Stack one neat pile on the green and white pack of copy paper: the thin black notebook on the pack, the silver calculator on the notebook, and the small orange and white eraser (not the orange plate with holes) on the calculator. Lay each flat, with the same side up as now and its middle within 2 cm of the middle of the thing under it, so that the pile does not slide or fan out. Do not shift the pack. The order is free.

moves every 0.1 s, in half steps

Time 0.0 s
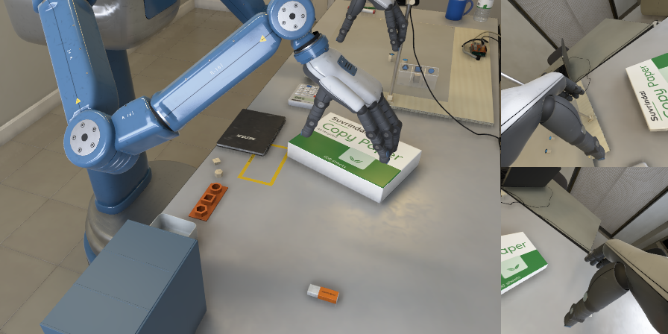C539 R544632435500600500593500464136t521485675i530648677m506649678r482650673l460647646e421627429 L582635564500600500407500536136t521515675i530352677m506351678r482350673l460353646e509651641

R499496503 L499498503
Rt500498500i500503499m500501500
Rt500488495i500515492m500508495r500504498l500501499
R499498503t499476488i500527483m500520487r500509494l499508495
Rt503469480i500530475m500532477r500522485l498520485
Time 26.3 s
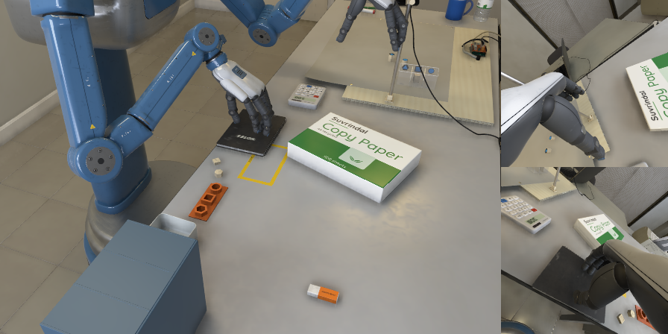C539 R492685537500600500592500462058t522532677i530612678m506611678r483642672l461620655e397668468 L582635565500600500407500536136t521515675i530352677m506351678r482350673l460353646e509651641

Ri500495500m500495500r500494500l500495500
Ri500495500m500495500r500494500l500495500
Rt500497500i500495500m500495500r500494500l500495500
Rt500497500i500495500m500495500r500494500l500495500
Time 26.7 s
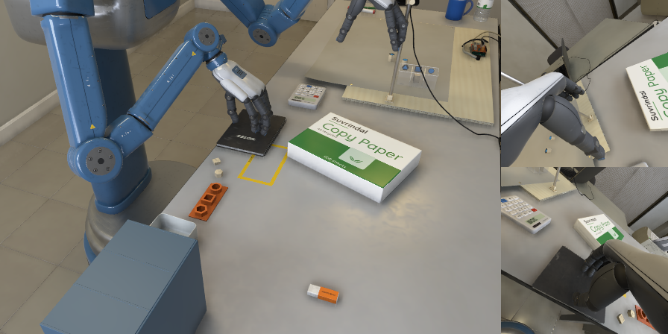C539 R492685537500600500592500462057t521527677i530606678m506605678r483634672l461613655e397668468 L582635565500600500407500536136t521515675i530352677m506351678r482350673l460353646e509651641

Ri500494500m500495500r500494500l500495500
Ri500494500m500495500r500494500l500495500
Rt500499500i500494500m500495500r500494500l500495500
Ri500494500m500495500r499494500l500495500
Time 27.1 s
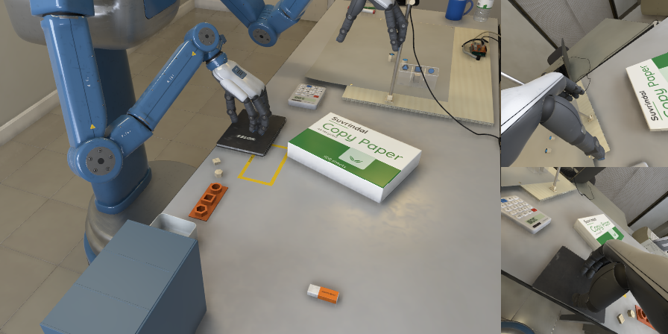C539 R492685537500600500592500462052t521525677i530599678m506598678r483626672l461606655e397668468 L582635565500600500407500536136t521515675i530352677m506351678r482350673l460353646e509651641

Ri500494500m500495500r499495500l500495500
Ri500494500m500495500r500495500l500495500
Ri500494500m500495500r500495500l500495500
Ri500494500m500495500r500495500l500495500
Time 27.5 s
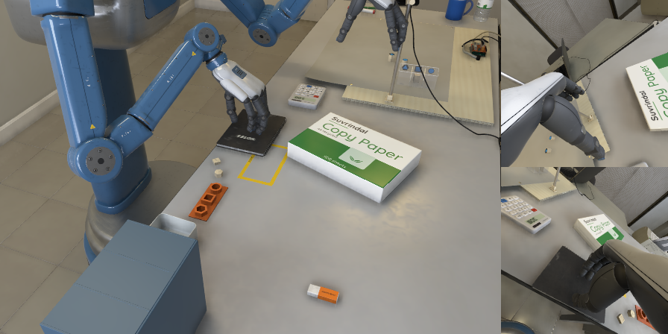C539 R492685537500600500592500462045t521524677i530591678m506592678r482619672l461600655e397668468 L582635565500600500407500536136t521515675i530352677m506351678r482350673l460353646e509651641

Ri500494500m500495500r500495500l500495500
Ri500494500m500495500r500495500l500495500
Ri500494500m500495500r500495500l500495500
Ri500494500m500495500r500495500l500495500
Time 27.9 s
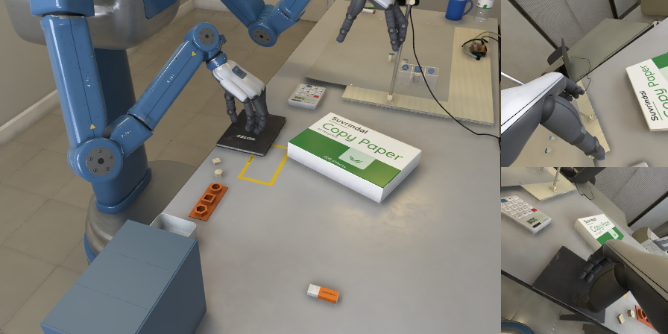C539 R492685537500600500592500462038t521524677i530583678m506585678r482613672l461593655e397668468 L582635565500600500407500536136t521515675i530352677m506351678r482350673l460353646e509651641

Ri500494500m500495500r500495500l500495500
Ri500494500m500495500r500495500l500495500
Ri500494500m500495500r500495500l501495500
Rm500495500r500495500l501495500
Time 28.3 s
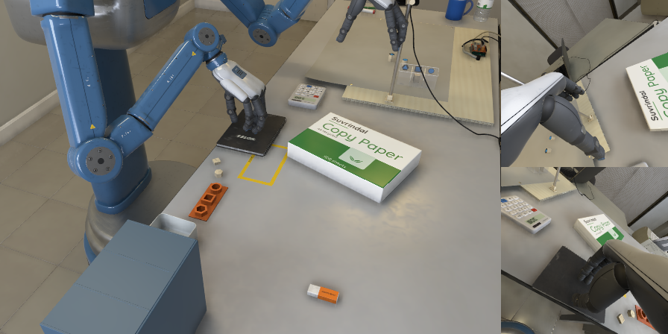C539 R492685537500600500592500462032t521524677i530576679m506579678r482606672l461587655e397668468 L582635565500600500407500536136t521515675i530352677m506351678r482350673l460353646e509651641

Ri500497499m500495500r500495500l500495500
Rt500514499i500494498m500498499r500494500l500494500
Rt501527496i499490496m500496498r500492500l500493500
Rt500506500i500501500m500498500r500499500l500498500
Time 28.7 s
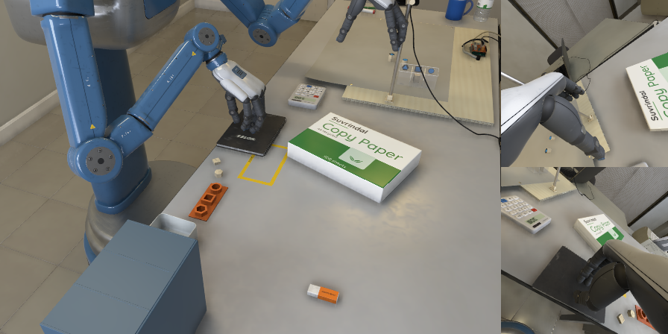C539 R492685537500600500592500462012t522538676i529568676m506574677r482599672l461579655e397668468 L582635565500600500407500536136t521515675i530352677m506351678r482350673l460353646e509651641

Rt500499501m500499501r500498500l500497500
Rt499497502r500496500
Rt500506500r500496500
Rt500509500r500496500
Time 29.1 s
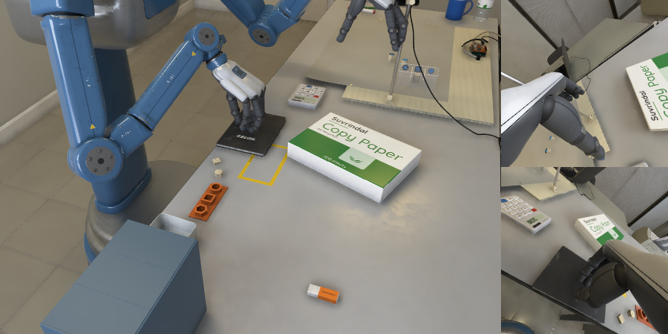C539 R492685537500600500592500462011t521540677i530573678m506573678r482594672l461577655e397668468 L582635565500600500407500536136t521515675i530352677m506351678r482350673l460353646e509651641

Rt500508500r500496500
Rt500506500r500496500
Rt500507500i500505501m500507500r500489500l500505500
Rt500501500i500511500m500511500r500494500l499511500 L490502501500502500500
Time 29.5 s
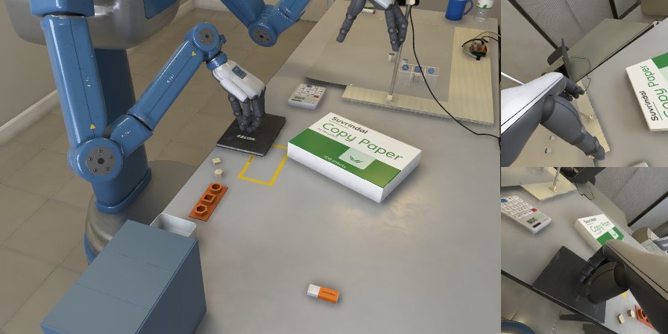C539 R492685537500600500592500462003t522549677i530574678m506575678r482588673l461577655e397668468 L582635565500600500407500536136t521515675i530352677m506351678r482350673l460353646e509651641

Rt500496500i500515501m500513500r501500500l500512500 L480508502499506498500
Rt500491500i500513500m500512500r500508500l500512500 L463516503499512496500
Rt500490500i500512500m500511500r500510500l501511500 L449522506499516496500
Rt500489500i500510500m500511500r500510500l500512500 L435532508496520495500
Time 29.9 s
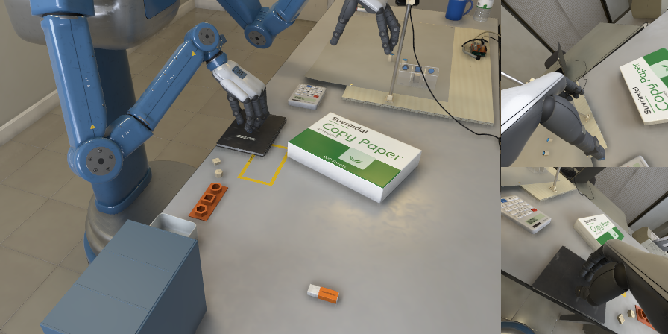C539 R492685537500600500592500462027t521542677i530591678m506591678r482592672l461594655e397668468 L576638565502600500410502543136t521515675i530352677m506351678r482350673l460353646e505655645

Rt500489500i500511500m500510500r500510500l500512500 L426538513496524495500
Rt500489500i500511500m500510500r500511500l500511500 L423542516496528493500
Rt500489500i500511500m500510500r500511500l500511500 L429540521494530494500
Rt500489500i500511500m500511500r500511500l500510500 L436538523492532494500
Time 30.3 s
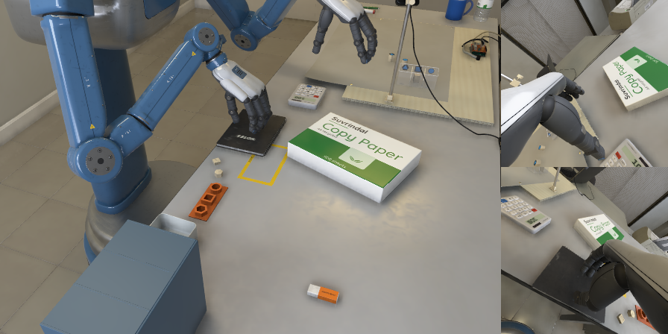C539 R492685537500600501592500462055t521529677i530605678m506605678r482606673l461609655e397668468 L562646568507600496420509559136t521515675i530351677m506351678r482350673l460353646e491663658

Rt500489500i500510500m500511500r500510500l501509500 L441534527492532494500
Rt500489500i500510500m500511500r500510500l501507500 L447532525492532496500
Rt500489500i500510500m500511500r500511500l501509500 L449532525492532496500
Rt500489500i500511500m500511500r500511500 L453530523492532494500
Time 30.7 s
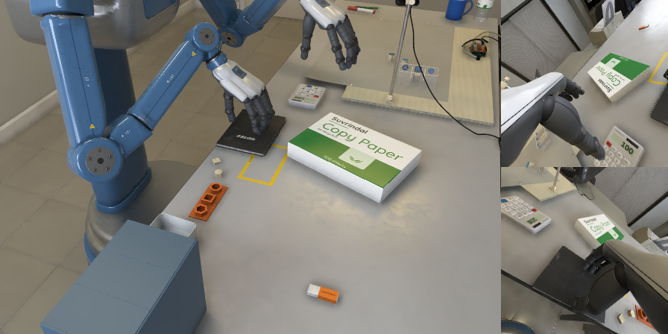C539 R492685537500600501592500462083t521515677i530619678m506619678r482619673l461621655e397668468 L551653572510599489436515576136t521515675i530351677m506351678r482350673l460353646e478665674

Rt500489500i500511500m500510500r500511500l500507499 L455526523490530495500
Rt500489500i500511500m500510500r500510500l500507498 L455524523491530497500e446494561
Rt500489500i500510500m500510500r500510500l500511496 L455524523491530497500
Rt500489500i500510500m500511500r500511500l499512495 L455524523489530497500
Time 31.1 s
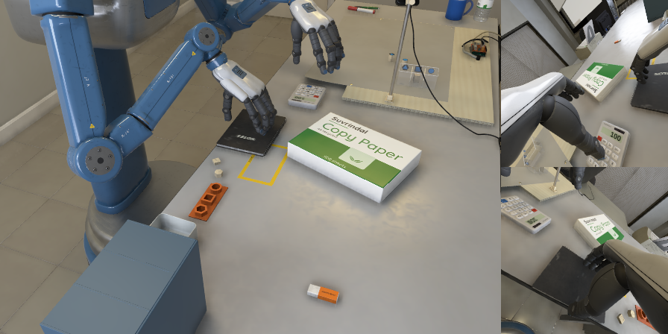C539 R492685537500600500592500462111t521500677i530633678m505633678r482633673l461631653e397667468 L541658577511597480456523587136t521515675i530351677m506351678r482350673l460353646e466664688

Rt500489500i500509500m500511500r500511500l499511495 L455522525489532497500
Rt500490499i500510499m500511500r500510500l499509496 L454520527489532497500
R499498498t501490498i500510498m500511499r500510499l500509495 L452518528487530500500e458480553
R501500497t501490496i500510496m500510497r500510497l500509494 L448518527487530500500
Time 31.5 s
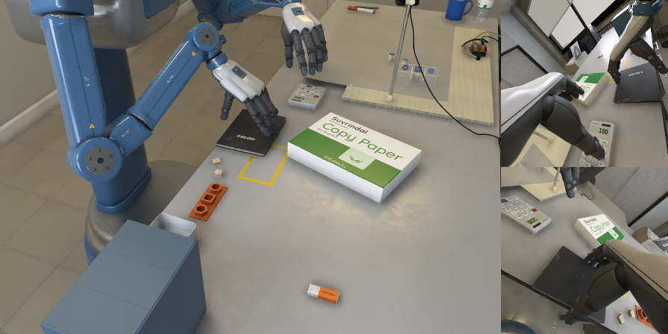C539 R492685537500600500592500462136t521486676i530647677m505647678r482648673l460646647e397668467 L532663581509595470477531592136t521515675i530351677m506351678r482350673l460353646e456660701

R501502497499500498500t500489495i500510495m500510495r500511495l501506496 L448516527487530500500
R503504497t500489494i500514493m500510494r500511494l499513491 L446516528487530500500
R505506494t500492495i500509494m500509495r500509494l499512492 L444518528488530502500e465484530
R506506494t500495496 L441518527489530504500
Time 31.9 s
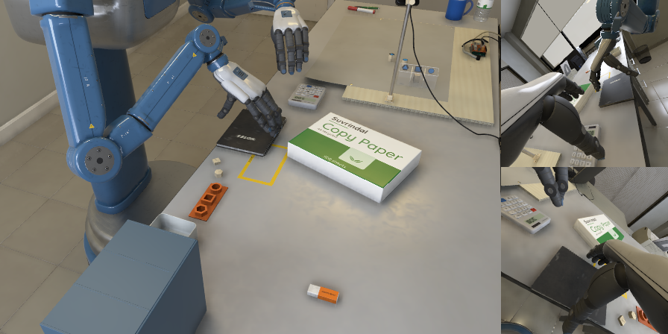C539 R493686536501600500592500462136t522472669i530661670m505660671r482661666l461654641e397667467 L520666587503592460497540592136t521515675i530351677m506351678r482350673l460353646e447655710

R505506494499500498500m500503498l499506496 L438518524489530504500
R505506496 L441514525489530504500
R505506496 L445510526489528504500
R505504496499500498500 L455506523491522505500
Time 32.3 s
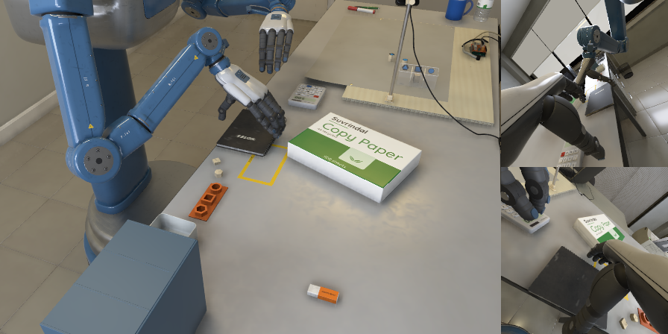C539 R495687535501600500592499462136t521471667i530662669m505663669r482663664l460658638e397667467 L508669592493587452515549586136t521515675i530351677m506351678r482350673l460353646e440653714

R503504495 L462506518493518504500
R503502495 L471504514497516503500
R503502497 L478504509497512503500
R501500497 L487502504
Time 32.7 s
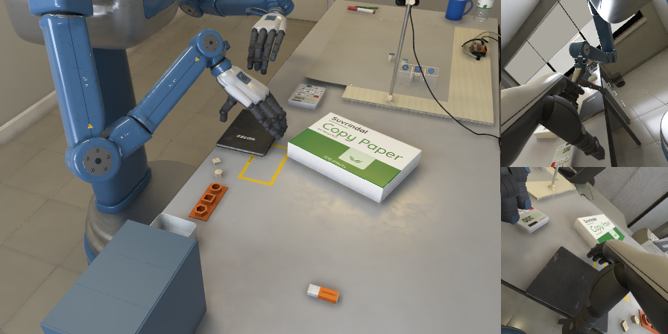C539 R496688534502600500592498462136t521470667i530662669m505663669r482663664l460658638e397667466 L501670595487585449524553582136t521515675i530351677m506351678r482350673l460353646e437652716

L494500502
hold
hold
hold
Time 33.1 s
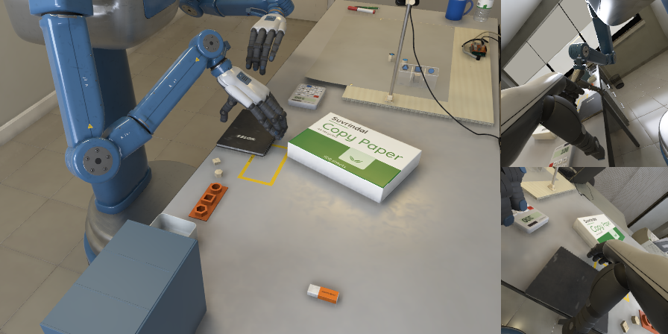C539 R496688534502600500592498462136t521470667i530662669m505663669r482663664l460658638e397667466 L501670595485585449524553581136t521515675i530351677m506351678r482350673l460353646e437652716

hold
L496498499
L496496499
hold
hold
